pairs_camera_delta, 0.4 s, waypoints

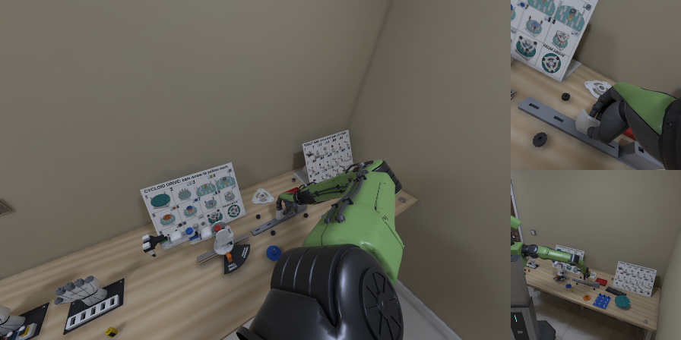R 137 207 868, -15 83 54, -49 -54 69, 18, tips 15 30 124, 24 63 125, 6 63 126, -10 40 66. Base. Head -55 38. Camera 778, 0 -79 -62

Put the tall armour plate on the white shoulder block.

position x=+0 y=+0 z=+0 grip=-11 thumb thumb_x=+0 thumb_y=+4 thumb_z=+0 index index_x=+0 index_y=-8 index_z=+0 middle middle_x=+0 middle_y=-8 middle_z=+0 ring ring_x=+0 ring_y=+0 ring_z=+0 | base forward=+0 left=+0 turn_left=+0.0 | head pan=+0.1 tilt=+0.0
